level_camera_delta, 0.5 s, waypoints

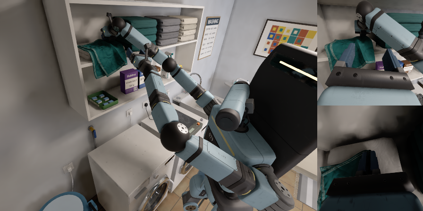R -334 243 1140, -66 55 52, 66 8 75, 7. L -111 266 929, -54 -32 77, 76 19 62, 72. Camera 1203, 4 55 84, 100 -8 0

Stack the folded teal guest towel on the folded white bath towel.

R472505540507504504498 L531510452503496489515
